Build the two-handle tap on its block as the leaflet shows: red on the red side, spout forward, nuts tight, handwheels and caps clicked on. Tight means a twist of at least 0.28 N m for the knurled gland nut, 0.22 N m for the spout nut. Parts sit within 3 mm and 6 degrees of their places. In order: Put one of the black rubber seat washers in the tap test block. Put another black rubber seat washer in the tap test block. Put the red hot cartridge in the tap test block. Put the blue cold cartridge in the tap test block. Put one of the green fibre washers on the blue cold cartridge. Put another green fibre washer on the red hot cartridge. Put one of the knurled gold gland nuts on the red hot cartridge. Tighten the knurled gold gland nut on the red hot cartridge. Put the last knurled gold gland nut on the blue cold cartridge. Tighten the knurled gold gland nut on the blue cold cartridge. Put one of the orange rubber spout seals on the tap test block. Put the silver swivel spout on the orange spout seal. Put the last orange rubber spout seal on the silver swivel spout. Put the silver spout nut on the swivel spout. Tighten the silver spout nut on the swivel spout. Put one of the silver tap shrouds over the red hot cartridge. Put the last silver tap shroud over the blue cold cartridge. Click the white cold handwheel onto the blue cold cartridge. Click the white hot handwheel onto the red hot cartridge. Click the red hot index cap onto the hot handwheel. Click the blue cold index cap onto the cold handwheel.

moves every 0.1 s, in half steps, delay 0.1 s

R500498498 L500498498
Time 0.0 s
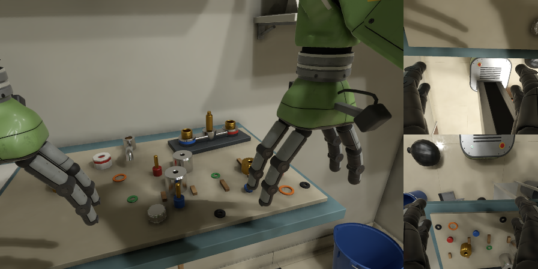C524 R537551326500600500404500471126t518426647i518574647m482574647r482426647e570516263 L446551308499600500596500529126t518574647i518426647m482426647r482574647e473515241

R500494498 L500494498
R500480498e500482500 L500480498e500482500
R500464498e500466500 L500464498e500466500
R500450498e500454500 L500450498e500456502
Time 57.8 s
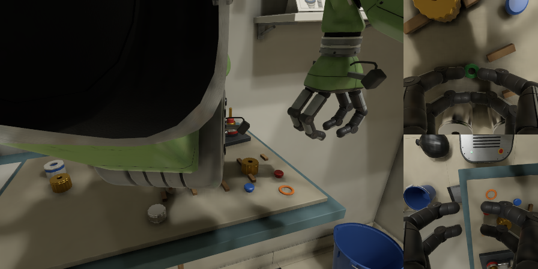C524 R558548358500600500403500476026t519479631i518521631m482521630r482479630e592508293 L502578373500600500482500402014t518515630i518485630m482494626r482507626e493517296

L509458530500492500500t501494497m500500501r500500501e506480534
L514456543500488500500i500509496m500499501r500501501e507478548
L518454556500486500500i500508496
L522454567500484500500t500495497m500499500r500501500
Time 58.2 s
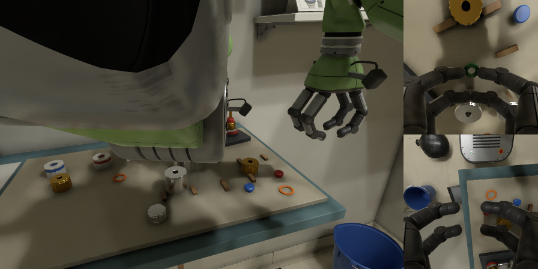C524 R558548358500600500403500476026t519479631i518521631m482521630r482479630e592508293 L503569379500600500488500401014t519516631i518485630m482493627r482507627e494514303

L522452577500480500500i500507496m500499500r500501500
L523450584500478498500m500499500r500501500
L522450589502478498500
L524452592502478500500t499494497i500508496m500501500r500499500
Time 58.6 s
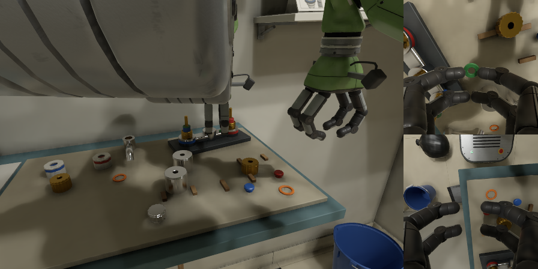C524 R558548358500600500403500476026t519479631i518521631m482521630r482479630e592508293 L508560395500600499502499400015t519516630i518485630m482492627r482508627e497505320

L525456584502480500500i500509495m500501499r500498499
L525462574502482500500i500510495m500502499
L521474565502484500500i500509495m500501499
L514484555504486499500
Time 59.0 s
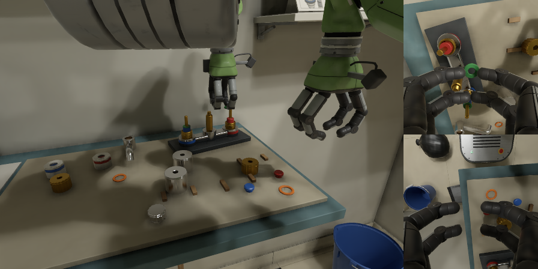C524 R558548358500600500403500476026t519479631i518521631m482521630r482479630e592508293 L513551414500600499517499401014t518516631i518485630m482493627r482507627e501492339

L509498538504490499500i500509496r500501500
L506510523502494500500
L502514511502496500500i500508496
L502510500m500499500
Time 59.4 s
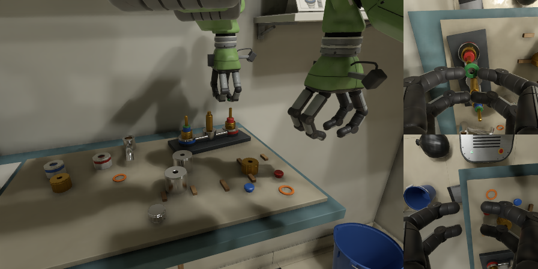C524 R558548358500600500403500476026t519479631i518521631m482521630r482479630e592508293 L516550423500600499525499403014t518516631i518485630m482493627r482508627e503484348

L499506496
Lr500499500
hold
hold
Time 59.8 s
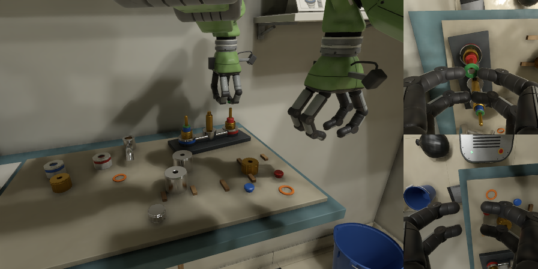C524 R558548358500600500403500476026t519479631i518521631m482521630r482479630e592508293 L516551424500600500525500403014t518516631i518485630m482492627r482508627e503485348

hold
hold
hold
L499498496
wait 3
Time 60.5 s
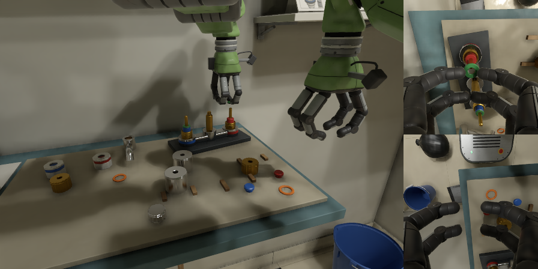C524 R558548358500600500403500476026t519479631i518521631m482521630r482479630e592508293 L516552423500600500525500403014t518516631i518485630m482492627r482508627e503485348

L498504498
L498510498
L498516498
L498520498
L498526498
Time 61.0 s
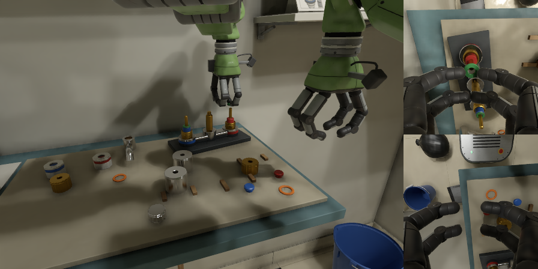C524 R558548358500600500403500476026t519479631i518521631m482521630r482479630e592508293 L516554424500600500525500403014t518516631i518485630m482492627r482508627e503486348

L500530498
L500530498
L498524498
L496518497
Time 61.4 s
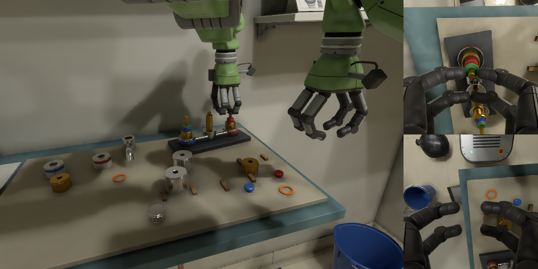C524 R558548358500600500403500476026t519479631i518521631m482521630r482479630e592508293 L516560424500600500525500403014t518516631i518485630m482492627r482508627e503487349

L498512498
hold
hold
L499498496
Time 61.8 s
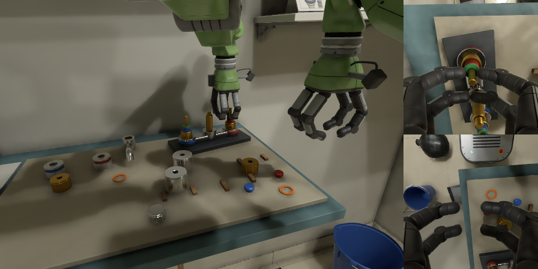C524 R558548358500600500403500476026t519479631i518521631m482521630r482479630e592508293 L516563424500600500525500403014t518516631i518485630m482492627r482508627e503488349

hold
hold
R500492502 Lt500495497i499507497m500501500
R501484506 Lt500498499i500502499m500501500
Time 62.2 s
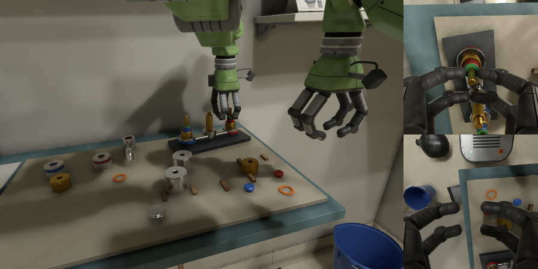C524 R558548358500600500403500476026t519479631i518521631m482521630r482479630e592508293 L516563424500600500525500403014t518516631i518485630m482492627r482508627e503488349

R505482519 Lt500501500i500499500m500499500r500501500
R508482532 Lt500502500m500498500r500502500
R514484547e479498539 Lt500503500i500498500m500497500r500503500
R517488554e479500547 Lt500505500i500494500m500492502r500509502
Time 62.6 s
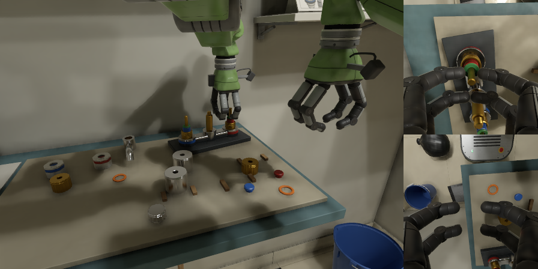C524 R559545363500600500403500476026t519479631i518521631m482521630r482479630e590505296 L516563424500600500525500403016t518516631i518485630m482491627r482508627e503488349

R518492554e482500543 L498492498m500490503r500510503
R520492548 L500482498t501503500m500491503r500509503
R521494542 L500468498t501501500
R519494538 L503456496500502500500m500497501r500503501e500494500
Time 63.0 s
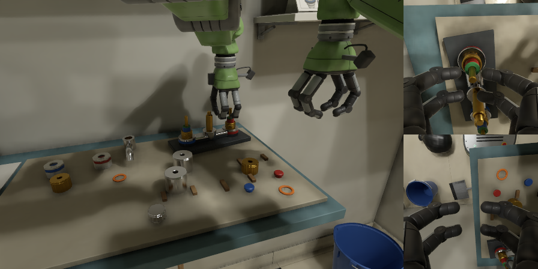C524 R563543374500600499403500476026t519479631i518521631m482521630r482479630e586505305 L516562424500600500525500403026t518521631i518479630m482482629r482518630e503488348

R522494537 L502456490500508500500
R524496535 L504466480500514500500
R528500534 L507480465500530500500
R533502530 L510494447498546500500
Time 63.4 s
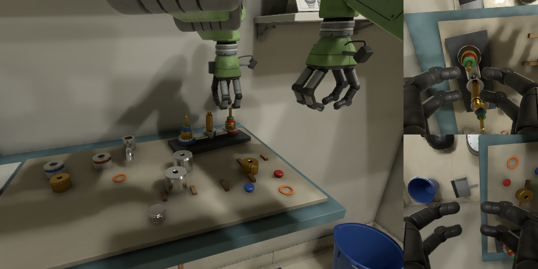C524 R567542383500600499403500476026t519479631i518521631m482521630r482479630e585504312 L516553422500600501520501402027t519522631i518479630m482479630r482521630e503488346

R536502527 L515504432498562500500
R539502521 L516508422498574500500
R544506516 L518512414498582500500
R545508510 L517516410498586500500
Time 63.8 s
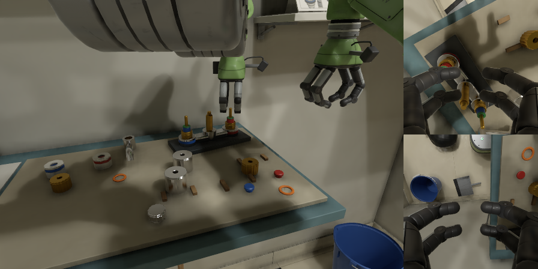C524 R575543390500600499403500476026t519479631i518521631m482521630r482479630e585504317 L519553410501600501477501403027t519522631i518479630m482479630r482521631e503497334

R540512503 L519518410498586502500
R531516498 L520520414498584502500
R519516495e502506498 L516520422498576500500e496542442
R509512498e501496496 L511522429498568500500
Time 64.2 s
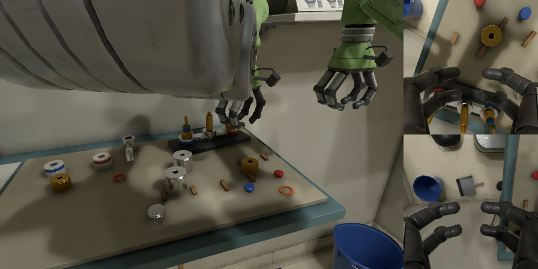C524 R584546391500600500403499476026t519479631i518521631m482521630r482479630e586505317 L523557391500600501425501434027t519522631i518479630m482479630r482521631e503507318

Re500498498 L509524441498558502500e497518473
L509524451498550502500
L507528463498536500500
L505528474498524500500
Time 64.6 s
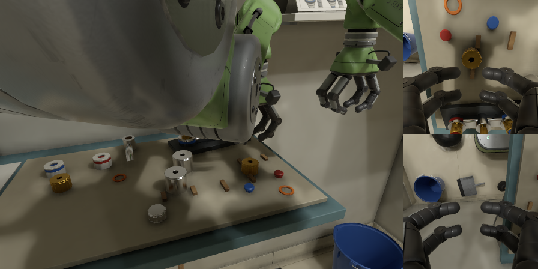C524 R585548391500600500403500476026t519479631i518521631m482521630r482479630e586505317 L526561379500600500404500472027t519522631i518479630m482479630r482521631e501513307

L502522488498512500500
L499514496
L498508498
Le498510498
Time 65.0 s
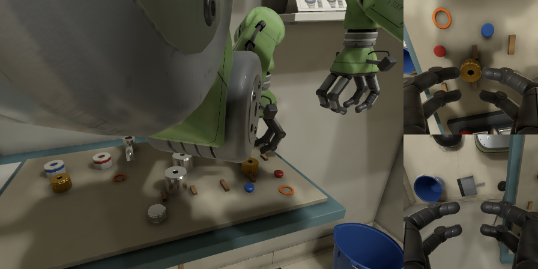C524 R585548391500600500403500476026t519479631i518521631m482521630r482479630e586505317 L527566376500600499401500484027t519522631i518479630m482479630r482521631e501515305

hold
hold
hold
hold
hold
